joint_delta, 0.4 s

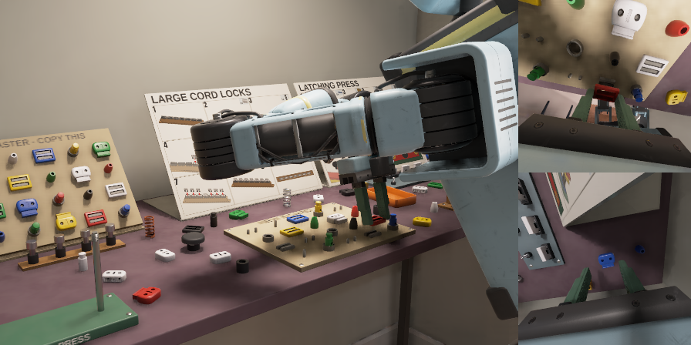R joints 125 70 -99 52 94 -88 -100, 496 -680 71, 0 1 -100, 99 -15 0, 51. L joints 108 27 -86 136 98 -95 98, 251 88 51, -29 6 -96, -21 -98 1, 39. Torso joints 353. Base. Camera -251 1017 397, 63 -73 -24, -76 -65 0

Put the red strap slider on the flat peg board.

R485485502473504513488500 L500500500500500500499491 B500500500
